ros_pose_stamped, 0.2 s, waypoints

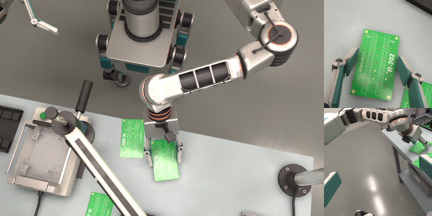R 390 -80 281, 20 93 -31, 97 -24 -7, 144. L 709 248 28, 55 19 -81, 33 -95 0, 77. Camera 838 276 974, -30 -7 -95, -20 98 -1
right_pose: {position: {x: 0.3904, y: -0.0800, z: 0.2812}, orientation: {x: -0.649, y: -0.483, z: -0.444, w: 0.385}}
right_gripper: {position: 0.1439}
left_pose: {position: {x: 0.7094, y: 0.2484, z: 0.0283}, orientation: {x: -0.939, y: -0.158, z: -0.302, w: 0.049}}
left_gripper: {position: 0.0766}

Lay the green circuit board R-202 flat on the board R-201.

right_pose: {position: {x: 0.3903, y: -0.0799, z: 0.2813}, orientation: {x: -0.649, y: -0.483, z: -0.444, w: 0.385}}
left_pose: {position: {x: 0.7092, y: 0.2480, z: 0.0244}, orientation: {x: -0.939, y: -0.157, z: -0.301, w: 0.048}}
left_gripper: {position: 0.0742}
